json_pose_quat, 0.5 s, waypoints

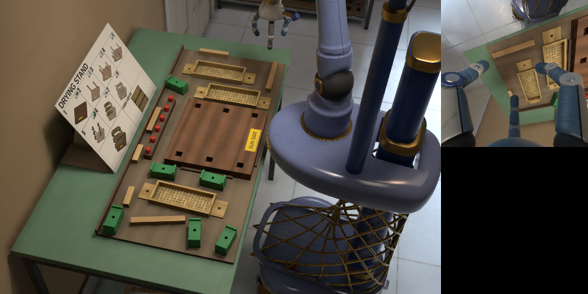R 337 -282 197, 0 0 -100, 66 75 0, 86, tips 0 -56 147, 42 24 147, -42 24 147. Base. Camera -87 1312 1420, 24 -63 -74, -93 -36 0
{"arm": {"position": [0.337, -0.282, 0.197], "rotation": [0.001, 0.353, 0.936, 0.000], "gripper": 0.086, "thumb": [0.000, -0.056, 0.147], "index": [0.042, 0.024, 0.147], "middle": [-0.042, 0.024, 0.147]}, "base": [0.000, 0.000, 0.000]}

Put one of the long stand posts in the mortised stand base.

{"arm": {"position": [0.330, -0.272, 0.135], "rotation": [-0.001, 0.514, 0.858, 0.000], "gripper": 0.051, "thumb": [0.000, -0.036, 0.147], "index": [0.028, 0.016, 0.147], "middle": [-0.028, 0.016, 0.147]}}
